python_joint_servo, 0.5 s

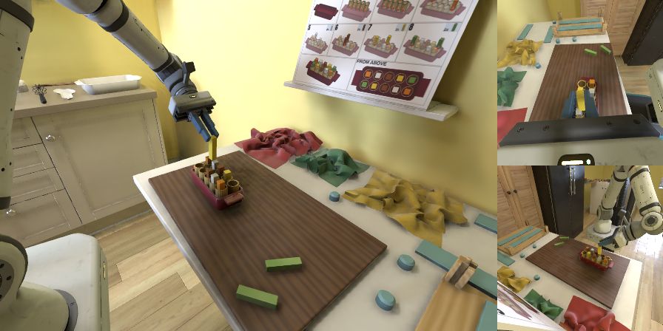R joints -45 26 99 -42 89 137, 475 211 172, 18 -76 -62, -97 -23 0, 14. Torso joints 405. Camera 285 -316 404, 43 75 -51, 87 -50 1
arm.servo_j([-0.794, 0.461, 1.734, -0.725, 1.548, 2.390])
arm.gripper.move(0.014)
torso.move(0.405)

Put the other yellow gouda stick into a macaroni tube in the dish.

arm.servo_j([-0.839, 0.553, 1.677, -0.680, 1.717, 2.521])
arm.gripper.move(0.011)
